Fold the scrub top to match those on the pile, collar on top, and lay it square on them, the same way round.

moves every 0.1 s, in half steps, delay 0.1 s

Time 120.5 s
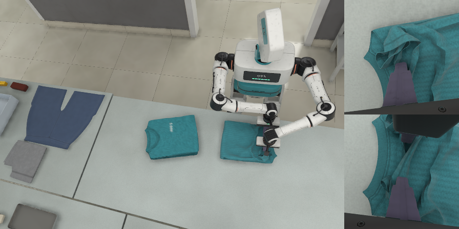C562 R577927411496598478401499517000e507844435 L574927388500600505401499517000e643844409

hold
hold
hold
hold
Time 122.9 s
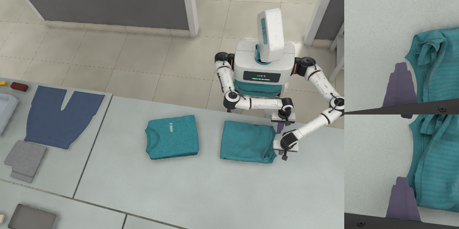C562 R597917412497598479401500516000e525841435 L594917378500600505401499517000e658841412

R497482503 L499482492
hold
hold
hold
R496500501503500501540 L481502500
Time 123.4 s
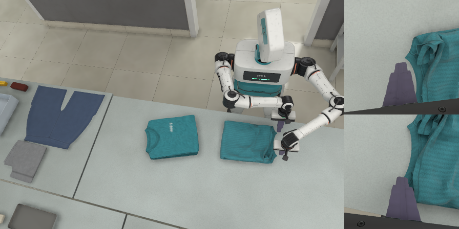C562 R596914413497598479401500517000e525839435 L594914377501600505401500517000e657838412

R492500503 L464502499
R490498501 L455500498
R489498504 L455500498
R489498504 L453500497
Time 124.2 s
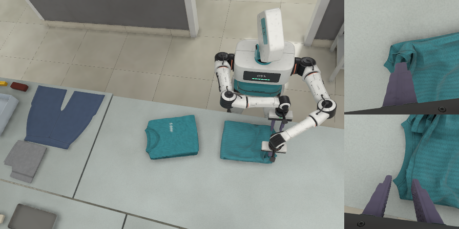C562 R592913414497598481401500516040e520839435 L577914376501600506401500517000e641839409

R485496505502500499500 L458502499
R483496506 L463504502
R481496506502500499500 L467506502
R481496506 L476512504
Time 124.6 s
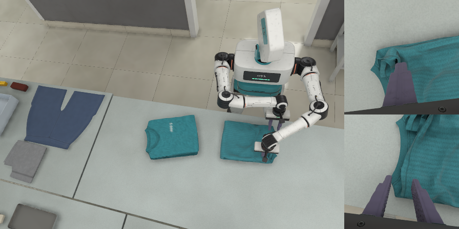C562 R588912415497598481401500516040e516838435 L568915376501600505401500517000e632840409

R480496504503500501500 L483520506
R480496504 L485536507
R479496507502500499500 L487548506
R479496507 L494544506
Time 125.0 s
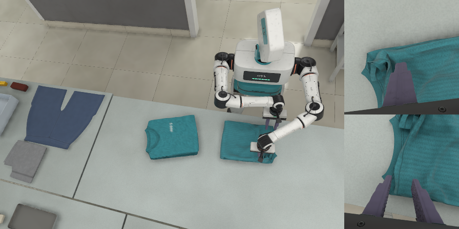C562 R584911417497598483401500516040e512838435 L563920377501600505401500517000e628843409

R479496507502500499500 L500530506
R479496507 L511514503
R478496505503500501500 L523506499
R478496505 L534502495
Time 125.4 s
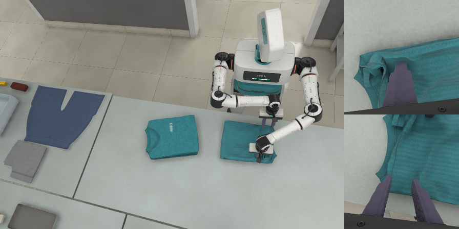C562 R579910418498599484401500516040e507837436 L563927378501600505401500517000e629846408

R479496507502502499500 L544502494
R479496507502502499500 L552500491
R479496507503500501500 L556500490
R479496507 L556502490
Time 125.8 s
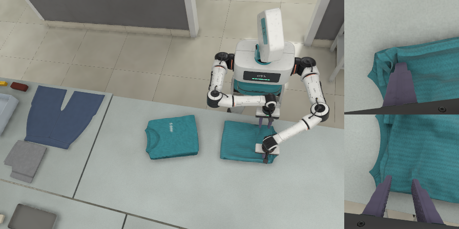C562 R574909420498599485401500517040e501837437 L574927377500600505401500517000e640846408

R478496505502500499500 L556502490
R478496505 L551500489
R481496506502500499500 L545500489
R481496506503500501500 L537500492
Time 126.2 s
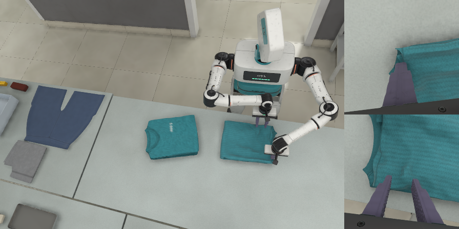C562 R570909421498599486401500517040e497837439 L585927375500600505401499517000e648846409

R480496504503500501500 L530500494e518490504
R483496506 L520496496e509488503
R483496506502500499500 L511492496e507496502
R485498505 L509486495
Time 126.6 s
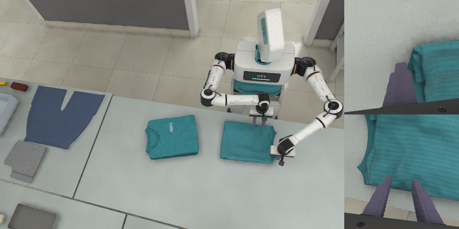C562 R566908422498599487401500517040e493837440 L591927373500600505401500517000e652844410

R485498505502500499500 L506476494
R485498505 L504468494
R487498504 L503466495
R488498502 L502466493
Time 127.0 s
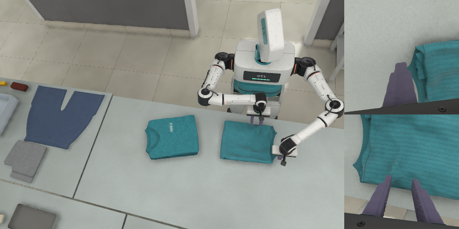C562 R562907423498599489401500517040e489837441 L593922372500600505401500517000e654842410

R489496504503500501500 L500466494
R489496504 L500468494
R491498503 L501474496
L499484498
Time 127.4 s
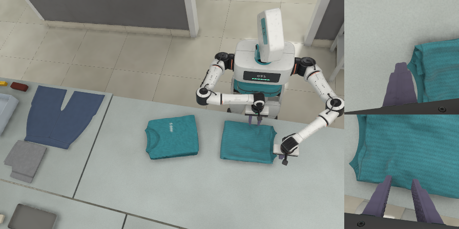C562 R560906424498599490401500517040e487836442 L593915370500600505401500517000e653839411

hold
hold
hold
R500496500 L500498500
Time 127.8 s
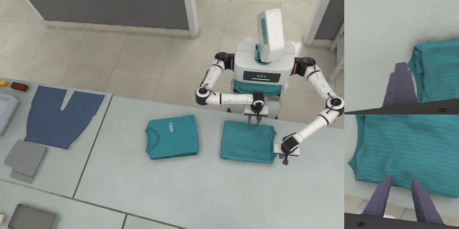C562 R559906424498599490401500517040e487836443 L593913370500600505401500517000e653839411

R500486500e498482501 L500486500e498484501
R500470500e498466501 L500470500e498466501
R500456500e498458501 L500456500e498458501
R500454500e498458501 L500454500e500460500
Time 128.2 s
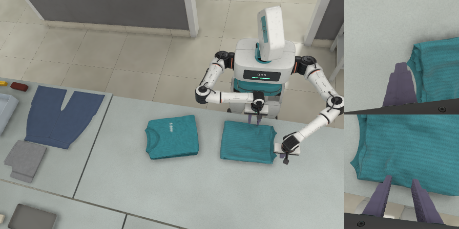C562 R559901424498599490401500517040e487833443 L593908370501600505401500517000e653835411

R500456500e498458501 L500456500e500460500
R500460500e498460501 L500462500e500460500
R500462500e498462501 L500462500e500460500
R500462500e498462501 L500460500e500462500
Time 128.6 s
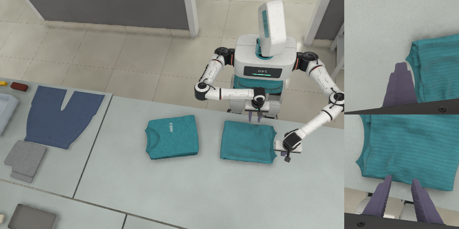C562 R559891424498599490401500517040e487821443 L593897370501600505401500517000e653823411

R500464500e498464501 L500462500e500464500
R500466500e498466501 L500466500e500466500
R500470500e498468501 L500470500e500468500
R500478500e499472498 L500480500e499472498
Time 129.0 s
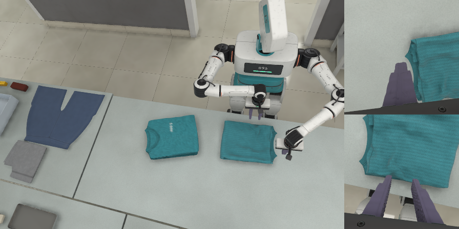C562 R559884424498599490401500517040e487815443 L593890370501600505401500517000e653818411

R500492500e499486498
hold
hold
hold
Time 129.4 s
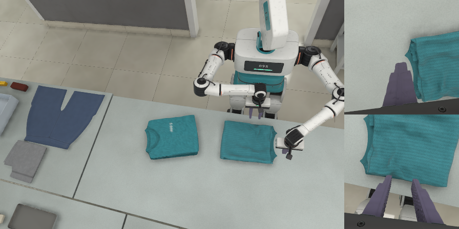C562 R559882424498599490401500517040e487812443 L593889370501600505401500517000e653814411

hold
B500500499
B500500495
B500500489
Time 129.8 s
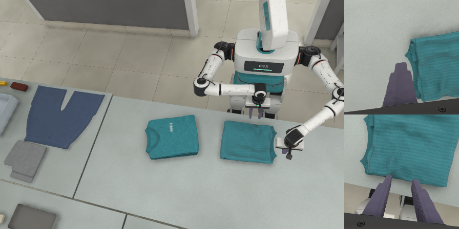C562 R559882424498599490401500517040e486812443 L593888370501600505401500517000e653814411

B500500482
B500500476
B500500469
L498500501 B500500463
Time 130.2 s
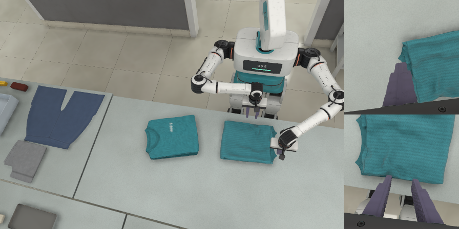C562 R553882426497599490403500524040e481812450 L582888370501600505403500525000e645814406

R498500501 B500500458
B500500452
B500500447
B500500442
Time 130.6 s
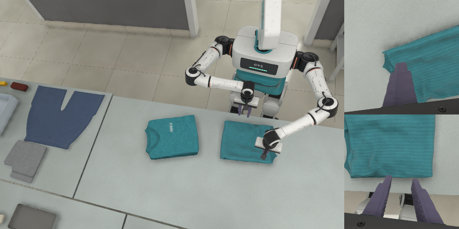C562 R542882430496599490407500536040e476812461 L564888371502600505407500536000e633814399

L498498501 B500500437
B500500433
B500500430
B500500427
